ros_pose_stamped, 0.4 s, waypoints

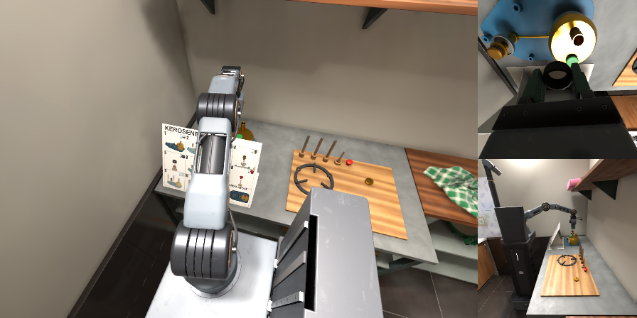R 177 -605 229, 0 0 -100, -99 -14 0, 46. Base. Head -75 52. Camera -40 94 836, 16 -59 -79, -97 -26 0
pose: {position: {x: 0.1766, y: -0.6055, z: 0.2288}, orientation: {x: 0.754, y: -0.657, z: -0.001, w: 0.001}}
gripper: {position: 0.0460}
base: {forward: 0.0000, left: 0.0000, turn_left: 0.000}
head: {pan: -1.307, tilt: 0.909}

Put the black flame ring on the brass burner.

pose: {position: {x: 0.1761, y: -0.6055, z: 0.2290}, orientation: {x: 0.754, y: -0.657, z: -0.001, w: 0.001}}
gripper: {position: 0.0434}
base: {forward: 0.0830, left: 0.0000, turn_left: 0.000}
head: {pan: -1.306, tilt: 0.909}
